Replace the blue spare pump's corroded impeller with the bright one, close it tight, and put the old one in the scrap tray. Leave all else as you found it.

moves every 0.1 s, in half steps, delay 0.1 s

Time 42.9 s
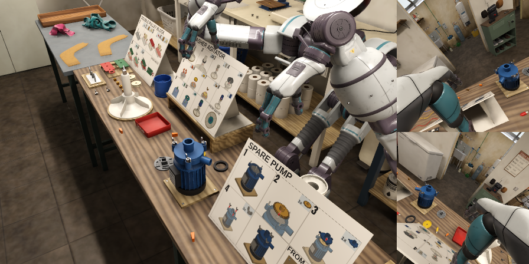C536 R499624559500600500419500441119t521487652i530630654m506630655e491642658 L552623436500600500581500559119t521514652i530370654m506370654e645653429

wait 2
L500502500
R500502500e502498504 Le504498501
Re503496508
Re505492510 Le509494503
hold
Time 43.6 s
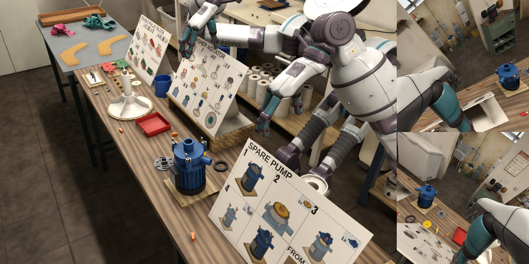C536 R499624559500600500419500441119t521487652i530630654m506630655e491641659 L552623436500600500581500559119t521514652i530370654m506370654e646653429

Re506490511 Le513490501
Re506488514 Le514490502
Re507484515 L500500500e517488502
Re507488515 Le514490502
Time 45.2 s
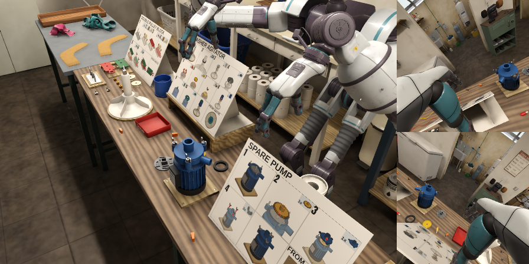C536 R499624559500600500419500441119t521487652i530630654m506630655e499626673 L552624436500600500581500559119t521514652i530370654m506370654e660640432

Re513474518 Le521476506
Re513472518 L500502500e520476508
Re515470519 Le521474509
Re516468521 Le524472509
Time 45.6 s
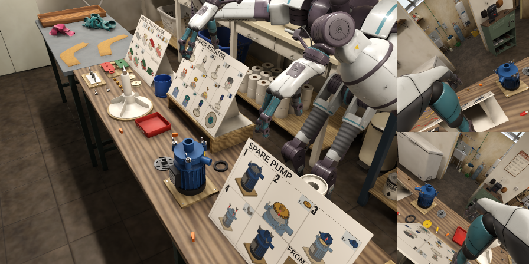C536 R500624559500600500419500441119t521487652i530630654m506630655e501621676 L552624436500600500581500559119t521514652i530370654m506370654e665635433

Re516466521 Le524470509
Re516466518 Le523470511
Re518466519 Le522470512
Re518464519 Le523466514
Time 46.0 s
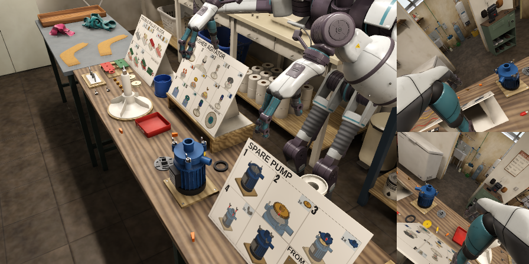C536 R500624559500600500419500441119t521487652i530630654m506630655e505612681 L552624436500600500581500559119t521514652i530370654m506370654e671628436

Re519462518 Le523466514
Re519462518 Le523464514
Re520462516 L500498500e522464515
R500500500e522462515 Le522462518
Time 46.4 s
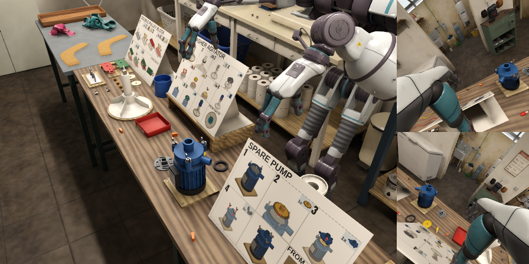C536 R499624559500600500419500441119t521487652i530630654m506630655e508606684 L552624436500600500581500559119t521514652i530370654m506370654e674622438

R500498500e520466514 Le520466516
Re517472511 L501500501e516472512
Re512480508 Le512482511
R500496500e510480507 Le510482510
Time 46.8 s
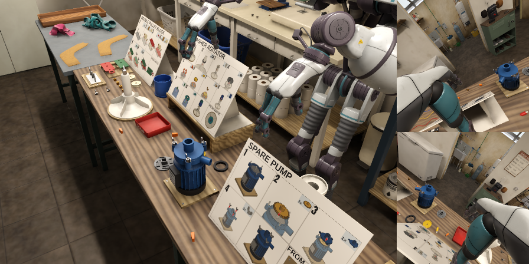C536 R500625559500600500419501441119t521487652i530630654m506630655e513598687 L552624436500600500581500559119t521514652i530370654m506370654e679615442

Re511482505 L499494499e507482510
R500496500 Le506486508
hold
R500496500 L501498501
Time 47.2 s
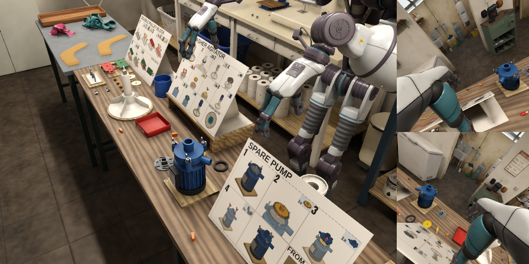C536 R499624559500600500419500441119t521487652i530630654m506630655e514595688 L552623436500600500581500559119t521514652i530370654m506370654e680612443

R500496500
L499492499
hold
hold
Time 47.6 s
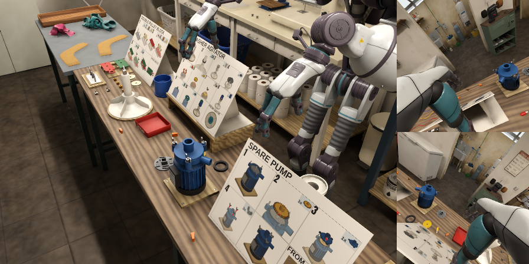C536 R499624559500600500419500441119t521487652i530630654m506630654e514596688 L552623436500600500581500559119t521514652i530370654m506370654e680612443

hold
R500498500
B502497500
B506492500
B511485500
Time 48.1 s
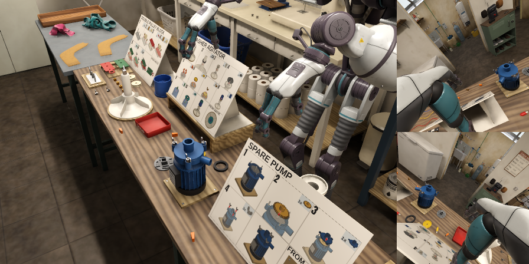C536 R499624559500600500419500441119t521487652i530630654m506630655e514596688 L552623436500600500581500559119t521514652i530370654m506370654e679612443

B516478500
B520472500
B523468500
B524465500
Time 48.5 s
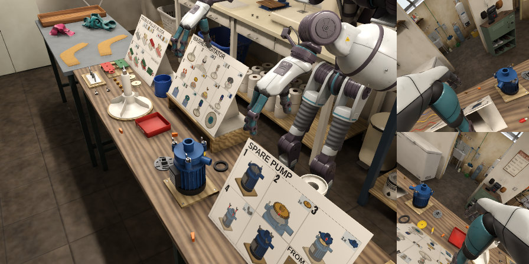C536 R490624562500600500419500441119t521487652i530630654m506630654e504596691 L542623439500600500581500559119t521514652i530370654m506370654e670612446

B525464500
B524465500
B523468500
B521471500
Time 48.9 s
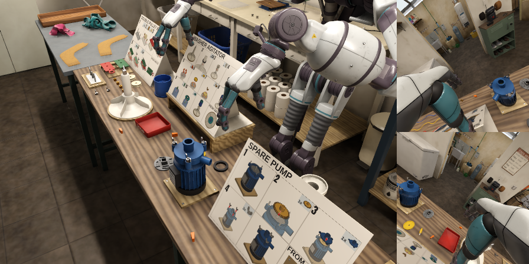C536 R472624568500600500419500441119t521487652i530630654m506630654e487595697 L524623445500600500581500559119t521514652i530370654m506370654e653612452

B518475500
B513481500
B508488500
hold
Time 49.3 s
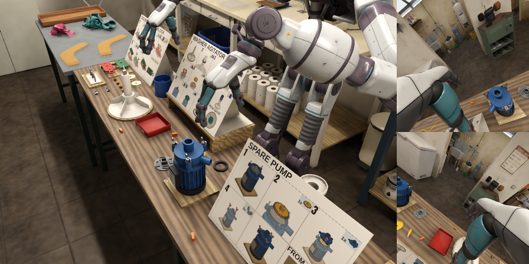C536 R459624572500600500419500441119t521487652i530630654m506630654e475595701 L511623449500600500581500559119t521514652i530370654m506370654e640612456

hold
hold
hold
hold
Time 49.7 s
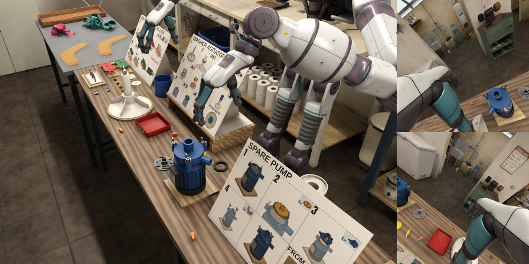C536 R459623573500600500419500441119t521487652i530630654m506630655e473595701 L511623450500600500581500559119t521514652i530370654m506370654e639612457

hold
hold
hold
hold
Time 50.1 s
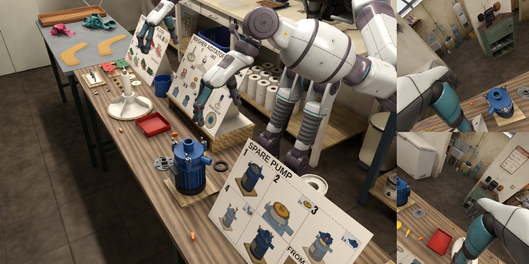C536 R458624573500600500419500441119t521487652i530630654m506630654e473595701 L510623450500600500581500559119t521514652i530370654m506370654e639612457

hold
hold
Le504488496
Le512468490
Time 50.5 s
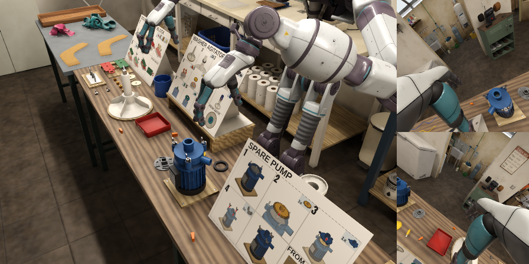C536 R459624573500600500419500441119t521487652i530630654m506630655e473595701 L511623450500600500581500559119t521514652i530370654m506370654e639612457

Le518452487
Le519446485
Le518448487
Le517450488
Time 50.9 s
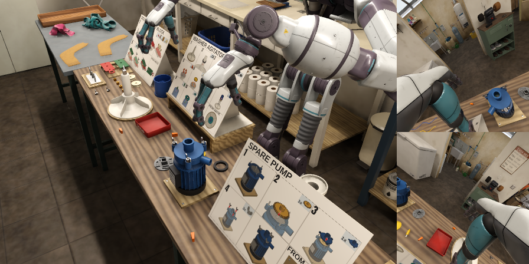C536 R459623573500600500419500441119t521487652i530630654m506630654e473595701 L511623450500600500581500559119t521514652i530370654m506370654e642603454

Le514450491
Le513450493
Le511452494
Le511452494
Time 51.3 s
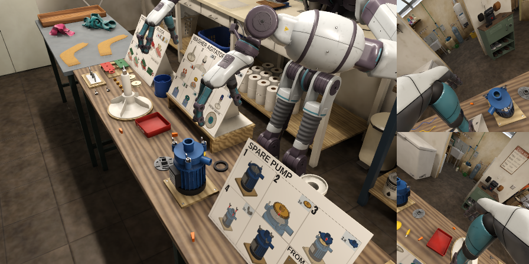C536 R459624573500600500419500441119t521487652i530630654m506630655e473595701 L511623450500600500581500559119t521514652i530370654m506370654e644593452

Le510452495
Le508454497
Le507454498
Le504454498
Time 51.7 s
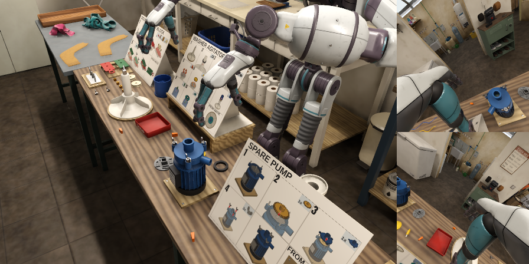C536 R459624573500600500419500441119t521487652i530630654m506630655e473595701 L511623450500600500581500559119t521514652i530370654m506370654e646583451

Le504456498
Le503462500
hold
hold
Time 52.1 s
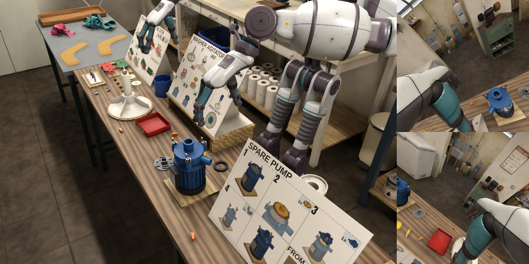C536 R459624573500600500419500441119t521487652i530630654m506630654e473596701 L511623450500600500581500559119t521514652i530370654m506370654e647574451

hold
hold
hold
hold
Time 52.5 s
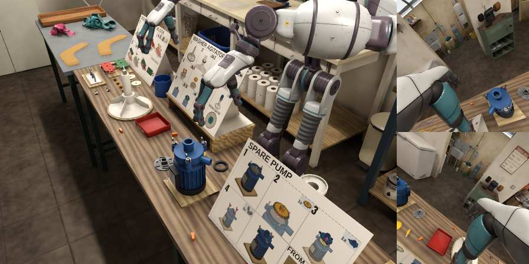C536 R459624573500600500419500441119t521487652i530630654m506630654e473595701 L511623450500600500581500559119t521514652i530370654m506370654e647573451

Lt522489503i501491497m500496500
Lt559453496i503475488m500480496
Lt573417475i505466479m500462488
Lt546394450i507462469m500453477
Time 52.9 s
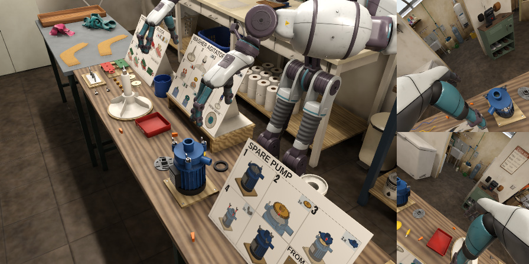C536 R459624573500600500419500441119t521487652i530630654m506630654e473595701 L511623450500600500581500559112t565487653i532354646m506356653e647573451

Lt495402444i505477479m501468481
Lt473438463m501484488
Lt481478488i500497497m500492492
Lt496501504i495512512m500504504
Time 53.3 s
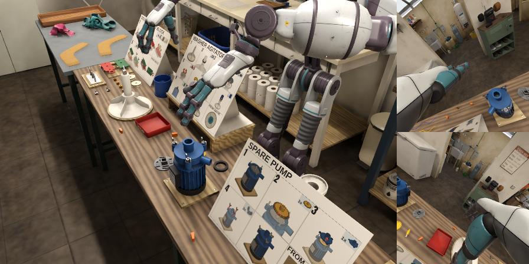C536 R459624573500600500419500441119t521487652i530630654m506630654e473595701 L511623450500600500581500559036t580376593i538325621m506316631e647573451

Lt496517513i488547532m499546524
Lt485532515i489587535m500608511
Lt469546508i493592519m502615464
Lt458553493i500569501m503576443
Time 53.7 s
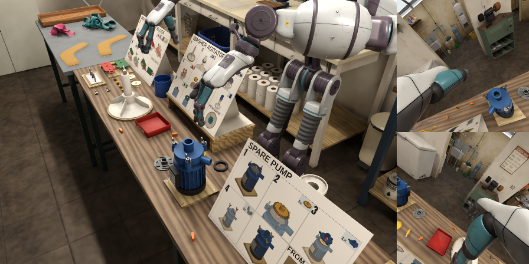C536 R459624573500600500419500441119t521487652i530630654m506630654e473595701 L511623450500600500581500559000t567398609i525389658m506398651e647573451

Lt470538491i502535495
Li501512497
Lt493503496i501507498m500501493
L496504499t498501498
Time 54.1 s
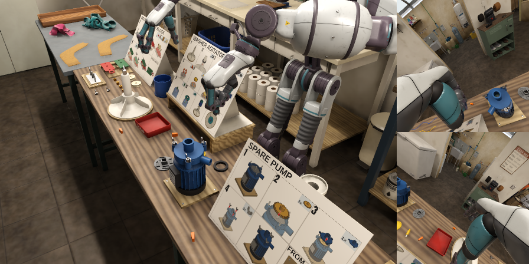C536 R459624573500600500419500441119t521487652i530630654m506630655e473595701 L511623450500600500581500559000t532445602i525438654m508445597e647573451

L476520499500496500500t498500498m500500496
L455538501500490500500
L439550500500486500500
L435550499500486500500
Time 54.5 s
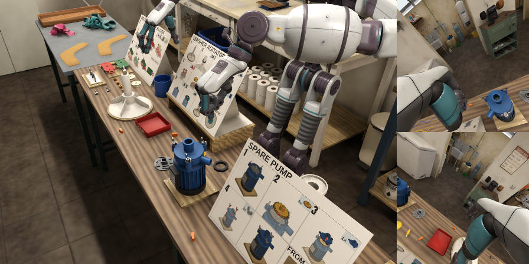C536 R459624573500600500419500441119t521487652i530630654m506630654e473595701 L505628450500600500578500563000t530446600i526439654m508445593e642575451

L445542500499488499500e439510506
L458532501497490500500e451506506
L472522501e468506505
L482520502499496501500e479508502
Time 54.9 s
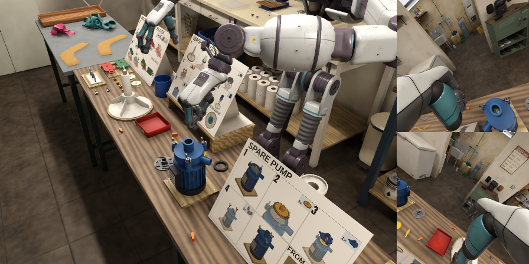C536 R458624573500600500419500441119t521487652i530630654m506630655e473595701 L493637450501600500572499569000t530446600i526439654m508445593e628578453

L490508499
hold
hold
hold
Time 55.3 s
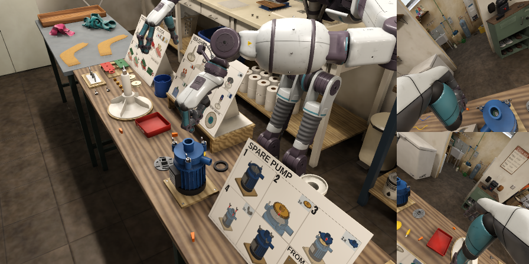C536 R459624573500600500419500441119t521487652i530630654m506630654e473596701 L492638449500600500572500570000t530446600i526439654m508445593e626579453

L485512505500526500500
L468520511500554500500
L463524509500566500500
L466520507501566501500e492510503
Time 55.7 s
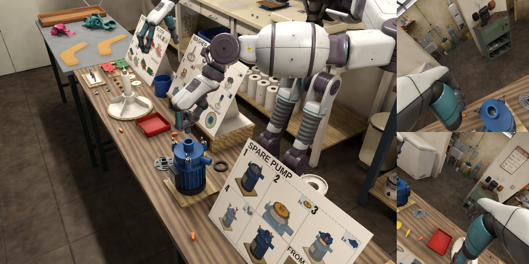C536 R459624573500600500419500441119t521487652i530630654m506630654e473596701 L488641451501600499586500551000t530446600i526439654m508445593e626580453

L469520507501566501500e485510505
L473518508501566501500
L473520508501566501500
L471518508501566501500
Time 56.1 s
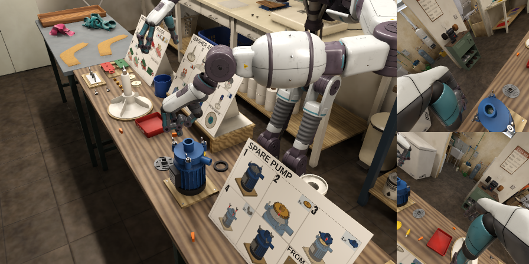C536 R459624573500600500419500441119t521487652i530630654m506630654e473595701 L482645453501600499600499506000t530446600i526439654m508445593e622583454

L468520508501566501500
L466522509501564501500
L469520509501552501500
L476516508500538500500e445514520
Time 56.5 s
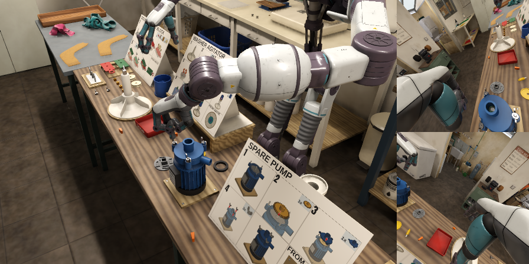C536 R459624573500600500419500441119t521487652i530630654m506630655e473595701 L475649454499600500592500460000t530446600i526439654m508445593e611590457

L487508505500520500500
hold
hold
hold
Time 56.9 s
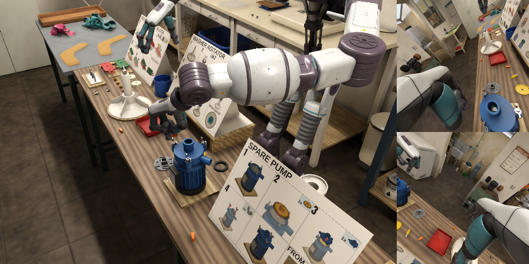C536 R459624573500600500419500441119t521487652i530630654m506630654e473595701 L473651455499600500586501449000t530446600i526439654m508445593e604592460

hold
L499502499
hold
hold
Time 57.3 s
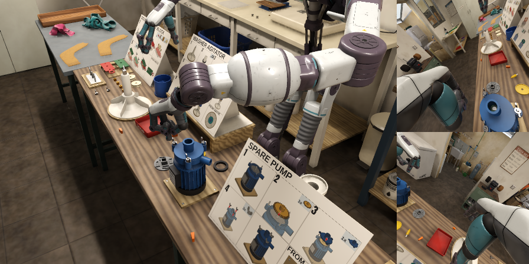C536 R459624573500600500419500441119t521487652i530630654m506630654e473595701 L473651455499600500586500449000t530446600i526439654m508445593e604592460

L501500499
hold
hold
L515512487
L532526475
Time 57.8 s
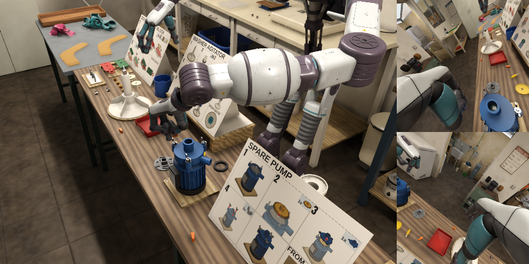C536 R459624573500600500419500441119t521487652i530630654m506630655e473595701 L473651455499600500586501449000t530446600i526439654m508445593e604593460

L543542466
L539546468
L530548474
L517548485e508516500
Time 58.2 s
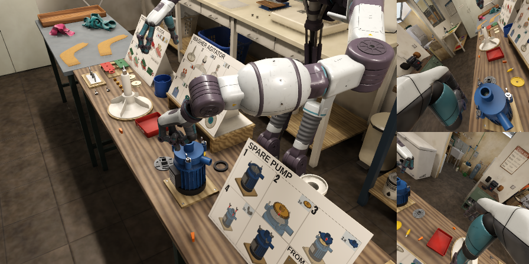C536 R459624573500600500419500441119t521487652i530630654m506630655e473595701 L480658449499600500586500449000t530446600i526439654m508445593e610597458

L506542494
L500530497
L500516500
L500504500
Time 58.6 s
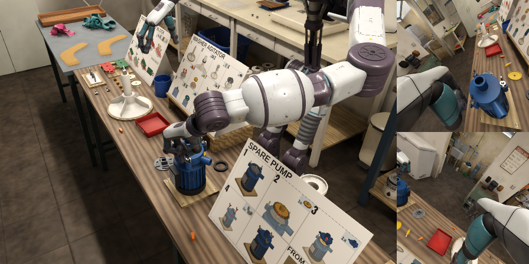C536 R458624573500600500419500441119t521487652i530630654m506630654e473595701 L483667447499600500586500449000t530446600i526439654m508445593e611600459

hold
hold
hold
hold
